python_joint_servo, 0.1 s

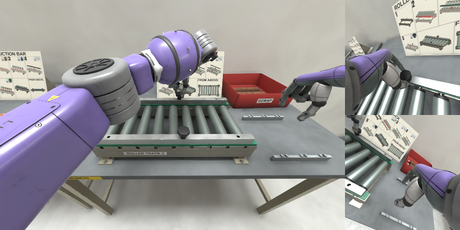R joints 146 85 -90 117 82 -78 33, 481 -357 1003, 0 0 -100, 100 0 0, 36, tips 15 12 124, 15 82 126, 7 44 74, -10 41 66. L joints 129 -9 -84 40 53 -96 86, 683 -29 950, 0 0 -100, -76 -65 0, 20, tips 13 -22 125, 19 -69 126, 7 -44 70, -10 -41 63. Torso joints 312. Base. Head 0 39. Camera 202 0 1205, 78 0 -63, 0 -100 0
right.servo_j([2.547, 1.484, -1.567, 2.045, 1.434, -1.355, 0.575])
right.gripper.move(0.036)
right.move_thumb(0.015, 0.012, 0.124)
right.move_index(0.015, 0.082, 0.126)
right.move_middle(0.007, 0.044, 0.074)
right.move_ring(-0.010, 0.041, 0.066)
left.servo_j([2.257, -0.163, -1.474, 0.699, 0.918, -1.671, 1.504])
left.gripper.move(0.020)
left.move_thumb(0.013, -0.022, 0.125)
left.move_index(0.019, -0.069, 0.126)
left.move_middle(0.007, -0.044, 0.070)
left.move_ring(-0.010, -0.041, 0.063)
torso.move(0.312)
base.move(0.000, 0.000, 0.000)
head.move(0.001, 0.678)

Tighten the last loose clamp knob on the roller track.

right.servo_j([2.546, 1.483, -1.567, 2.042, 1.434, -1.354, 0.574])
right.move_thumb(0.015, 0.011, 0.124)
right.move_index(0.015, 0.081, 0.125)
left.servo_j([2.257, -0.167, -1.475, 0.692, 0.918, -1.665, 1.497])
left.gripper.move(0.004)
left.move_thumb(0.008, -0.046, 0.121)
left.move_index(0.022, -0.047, 0.120)
